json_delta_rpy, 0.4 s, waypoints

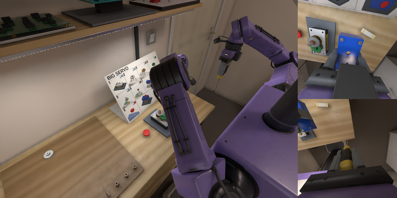R 319 -320 1140, 0 0 -100, 2 -100 0, 30. L 460 -127 986, -1 0 -100, 10 -99 0, 57. Base. Camera 108 388 1523, 54 -49 -68, -67 -75 1

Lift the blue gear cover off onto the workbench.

{"right": {"position": {"x": 0.0, "y": 0.4, "z": 0.4}, "rotation": {"roll": 0.0, "pitch": 0.0, "yaw": 0.5}, "grip": 0.22}, "left": {"position": {"x": 0.0, "y": 0.0, "z": -75.0}, "rotation": {"roll": -0.1, "pitch": -0.1, "yaw": 0.0}, "grip": 0.50}, "base": {"forward": 0.0, "left": 0.1, "turn_left": 0.0}}
